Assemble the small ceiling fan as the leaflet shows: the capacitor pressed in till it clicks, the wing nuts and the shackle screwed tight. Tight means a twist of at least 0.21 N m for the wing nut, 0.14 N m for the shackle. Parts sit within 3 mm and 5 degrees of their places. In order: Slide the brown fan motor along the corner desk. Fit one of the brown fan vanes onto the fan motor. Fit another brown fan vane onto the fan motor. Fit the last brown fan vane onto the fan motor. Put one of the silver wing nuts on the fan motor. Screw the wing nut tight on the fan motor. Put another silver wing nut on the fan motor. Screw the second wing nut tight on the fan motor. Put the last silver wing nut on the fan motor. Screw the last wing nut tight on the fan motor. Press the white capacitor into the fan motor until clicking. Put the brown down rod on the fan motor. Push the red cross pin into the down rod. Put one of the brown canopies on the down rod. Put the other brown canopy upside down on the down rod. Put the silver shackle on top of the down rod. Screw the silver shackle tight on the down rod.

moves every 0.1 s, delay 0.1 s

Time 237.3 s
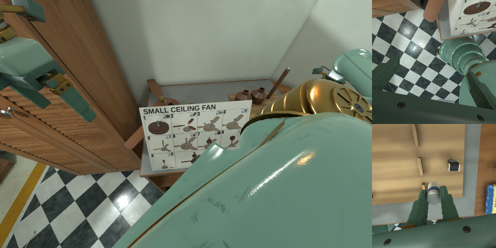C554 R632612356500600500596499527021e615554287 L435549293500600500596500471110e399503231 E454554

R446499526500481501500e496501521
R446500525500481501500e495500523
R445501522500482500500e494499525
R445500522500482500500e493497526
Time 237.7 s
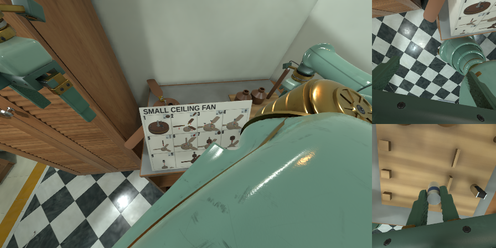C554 R609612367500600500586500552021e612554296 L435549293500600500596500471110e399503231 E454554

R447499524500482501500e491495530
R448499524500482501500e488496533
R447498522500482501500e486494534
R446498517501482501500e486492531
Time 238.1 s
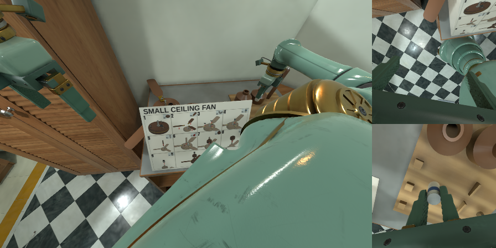C554 R586612377500600499569500573021e608551310 L435549293500600500596500471110e399503231 E454554

R445499510501482500500e486491528
R444499504500482500500e486490525
R443499500500482501500e484488526
R442499499500483501500e481483528
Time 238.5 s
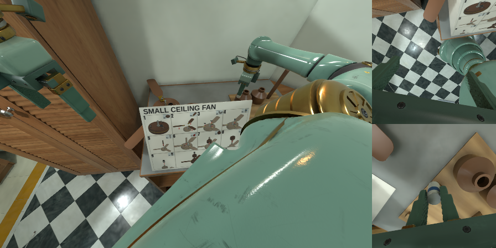C554 R563611381501600500547500588021e601547322 L435549293500600500596500471110e399503231 E454554

R443500499500483501500e476480532
R442500500500482501500e471480532
R442500498500482501500
R443499497500482501500
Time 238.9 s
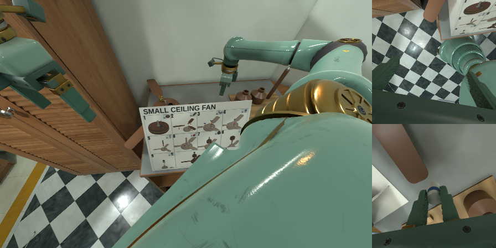C554 R538612380500600500522500597021e589538336 L435549293500600500596500471110e399503231 E454554

R444500495500482500500
R445500496500482500500
R444500498500482501500
R444501498500482501500
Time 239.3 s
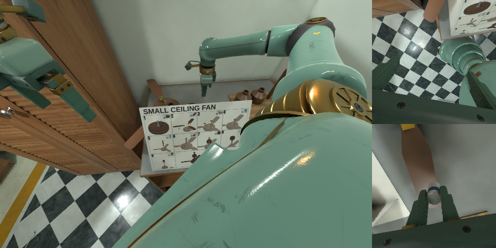C554 R514612379501600499496501600021e571533347 L435549293500600500596500471110e399503231 E454554

R443501497501482501500
R442501497501482501500
R443499498500483501500
R449503499500484501500
